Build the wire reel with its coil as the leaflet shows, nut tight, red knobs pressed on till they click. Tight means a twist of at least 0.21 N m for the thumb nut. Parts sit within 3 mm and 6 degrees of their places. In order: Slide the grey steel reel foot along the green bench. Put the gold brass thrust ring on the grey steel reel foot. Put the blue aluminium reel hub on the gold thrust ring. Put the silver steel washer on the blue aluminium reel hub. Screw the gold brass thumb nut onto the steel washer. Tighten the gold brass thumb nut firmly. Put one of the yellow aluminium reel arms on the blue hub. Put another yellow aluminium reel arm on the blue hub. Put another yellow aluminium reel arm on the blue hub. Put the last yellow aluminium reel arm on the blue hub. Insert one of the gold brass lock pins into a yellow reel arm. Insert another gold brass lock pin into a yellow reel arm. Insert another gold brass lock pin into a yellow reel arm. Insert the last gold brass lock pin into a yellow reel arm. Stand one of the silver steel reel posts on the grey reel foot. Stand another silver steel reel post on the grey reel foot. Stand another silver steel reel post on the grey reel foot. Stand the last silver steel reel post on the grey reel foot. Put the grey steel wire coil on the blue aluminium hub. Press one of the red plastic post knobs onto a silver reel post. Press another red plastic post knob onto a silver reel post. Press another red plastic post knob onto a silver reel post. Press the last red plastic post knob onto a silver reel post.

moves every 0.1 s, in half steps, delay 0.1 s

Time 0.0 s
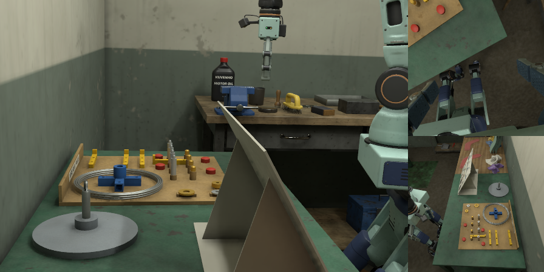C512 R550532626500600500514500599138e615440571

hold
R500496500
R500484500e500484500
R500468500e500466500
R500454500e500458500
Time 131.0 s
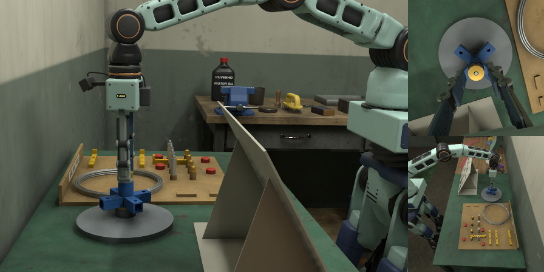C512 R462567490501600501493499600042e540475521

R500502500500440500500
R500500500500438500500
R500498500500452500500
R500500500500478500500
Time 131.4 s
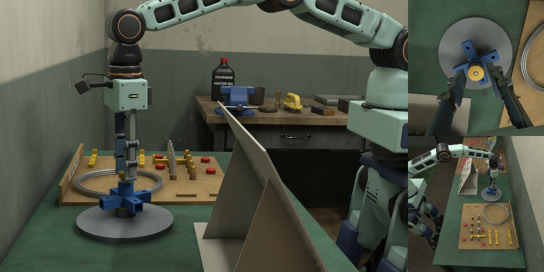C512 R462568490501600501454499589042e540475523

hold
hold
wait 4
R500500500500500500460
R500500500500500500460
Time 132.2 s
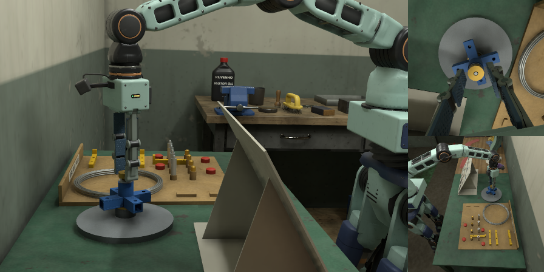C512 R462568490501600501446499584042e540475523

R500500500500500500460
hold
hold
hold
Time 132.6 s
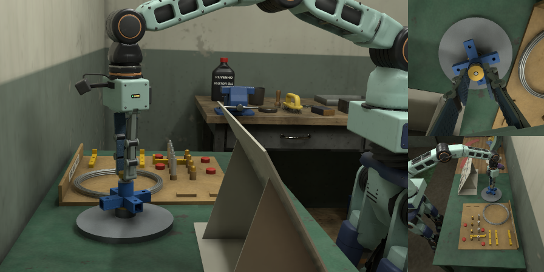C512 R462568490501600501446499584027e540475523

hold
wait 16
R500500500500518500500
R500500500500550500500
R500500500500572500500
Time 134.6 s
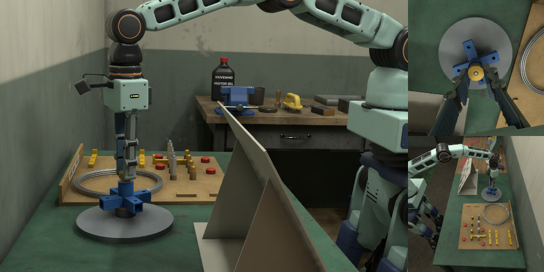C512 R462568490501600501455499589027e540475523

R500500500500578500500
R500500500500578500500
R500500500502578501500
R500500500502580501500
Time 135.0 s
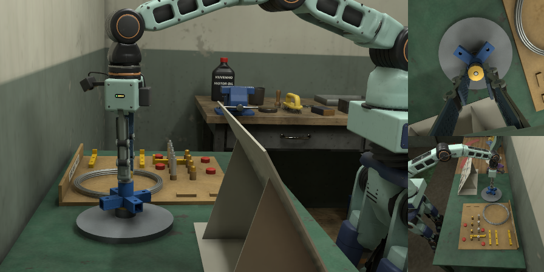C512 R462568490502600500512499599027e540475521

R500500500502578501500
R500500500502578501500
R500500500502578501500
R500500500502578501500
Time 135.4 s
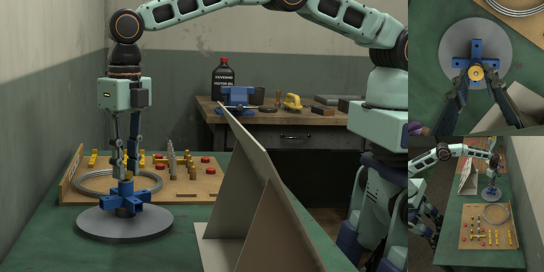C512 R462568490502600500560499580027e541475519

R500500500502578501500
R500500500502580501500
R500500500503580499500
R500500500501578498500
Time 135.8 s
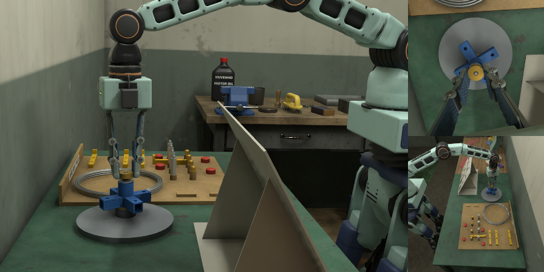C512 R462568490501600499597499525027e542475517

R500500500500580500500
R502500501500580500500
R502500501501578498500
R502500501501578498500
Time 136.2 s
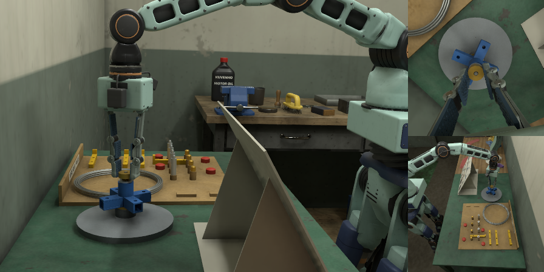C512 R462568490500600499594499466027e543474515

R500500500501578498500
R500500500501578498500
R500500500500562500500
R500500500500530500500
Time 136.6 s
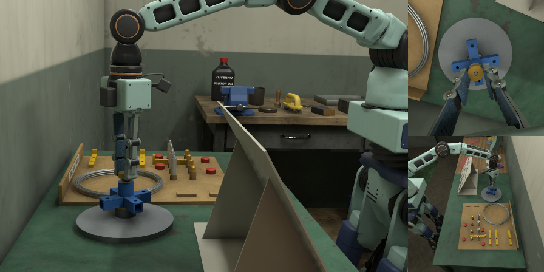C512 R462568490500600499560499420027e544475513

hold
hold
R500500500500500500515
hold
hold
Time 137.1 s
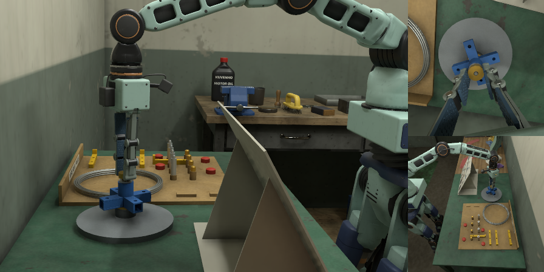C512 R462568490500600499554499416028e545475512

hold
hold
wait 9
R500500500500486500500
R500500500500462500500
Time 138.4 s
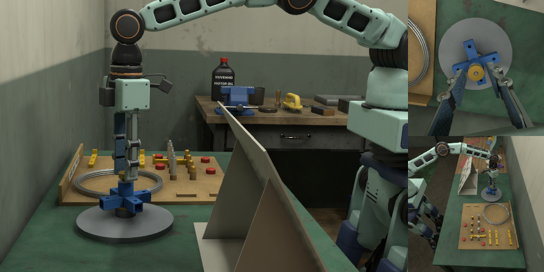C512 R462568490500600499554499416042e545475512

R500500500500444500500
R500500500500440500500
R500500500500438500500
R500500500500438500500
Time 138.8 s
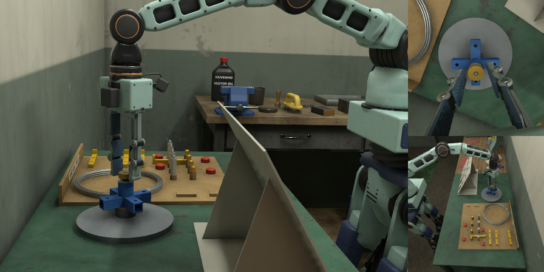C512 R462568490500600499577499436042e544475514

R499500502500440500500
R500500500498440499500
R501500498498438499500
R500500500500438500500
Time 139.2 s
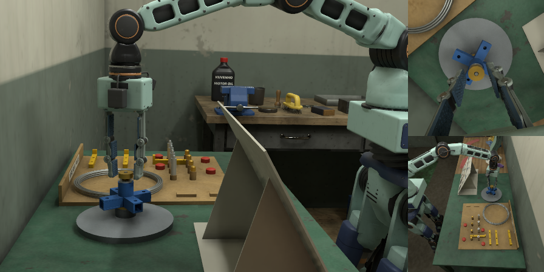C512 R462568490501600499599499483042e543475516

R502500501500440500500
R502500501500440500500
R500500500500438500500
R500500500500440500500
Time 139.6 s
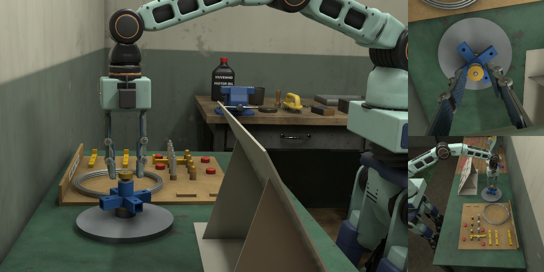C512 R462568490501600499595499530042e542475517

R499500502500440500500
R500500500500440500500
R500500500500438500500
R501500498500438500500
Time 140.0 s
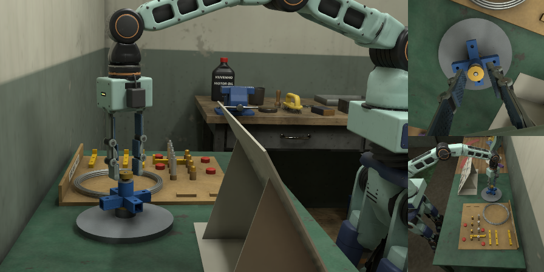C512 R462568491502600500572499569042e541475519

R500500500500440500500
R499500502500440500500
R500500500500438500500
R500500500500438500500
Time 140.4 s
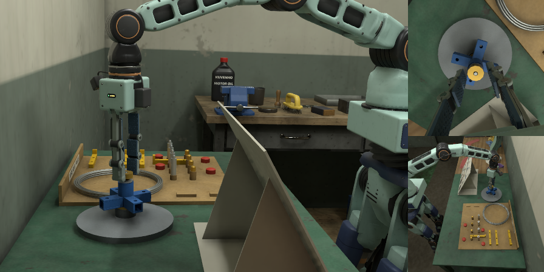C512 R462568490501600501533499594042e541475520

R500500500500440500500
R500500500501440498500
R500500500501440498500
R498502499500440500500
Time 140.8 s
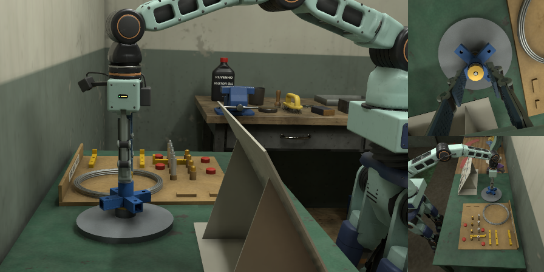C512 R462568490501600501493499600042e540475521

R500500500498438499500
R500498500498454499500
R500500500500478500500
R500500500
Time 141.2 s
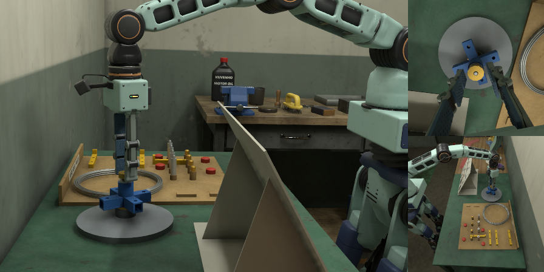C512 R462568490501600501448500585042e540475523

hold
hold
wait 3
R500500500500500500460
R500500500500500500460
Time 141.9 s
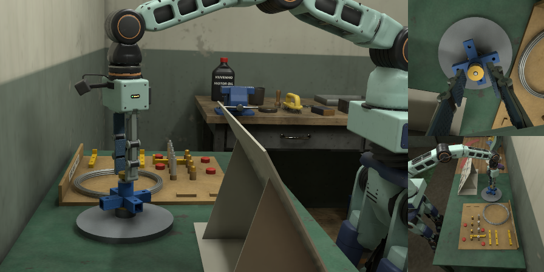C512 R462568490501600502446499584042e540475523

R500500500500500500460
R500500500500500500464
hold
hold
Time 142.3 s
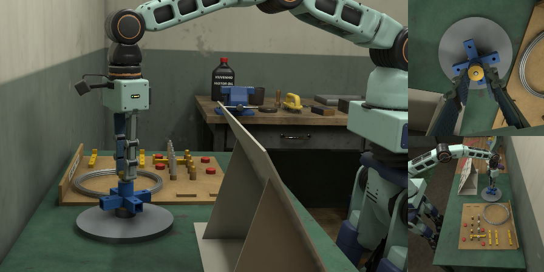C512 R462568490501600501446500584027e540475523

hold
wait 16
R498500499500518500500
R498500499500550500500
R500500500500572500500
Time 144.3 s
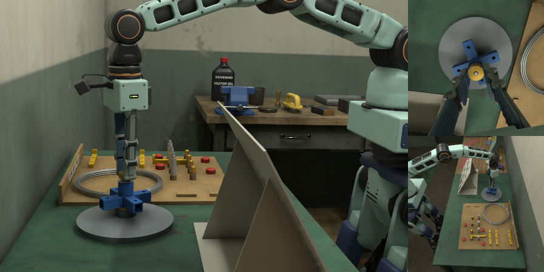C512 R462568490502600501454500589027e540476523

R500500500502580501500
R500500500502578501500
R501500498502580501500
R501500498502580501500
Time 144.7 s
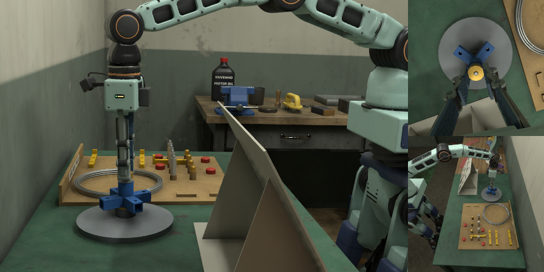C512 R462568490502600500511499599027e540476521

R501500498502580501500
R501500498502578501500
R501500498502578501500
R500500500502580501500
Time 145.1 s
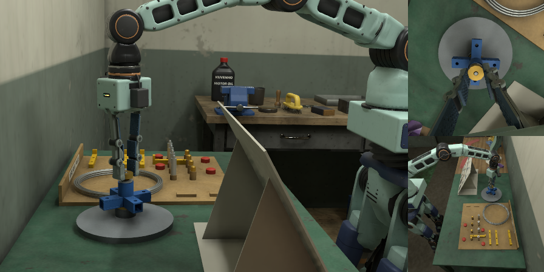C512 R462568490502600499565499576027e541475519

R500500500503580499500
R501500498503580499500
R501500498500578500500
R502500501500580500500
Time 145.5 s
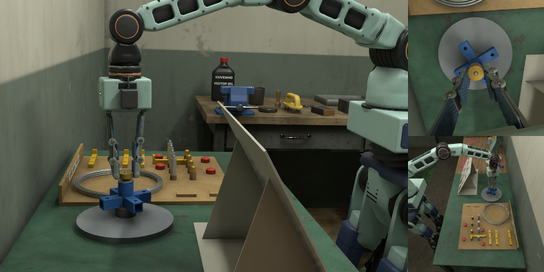C512 R462568490501600499595499532027e542475517

R502500501501578498500
R502500501501580498500
R502500501501580498500
R502500501501578498500
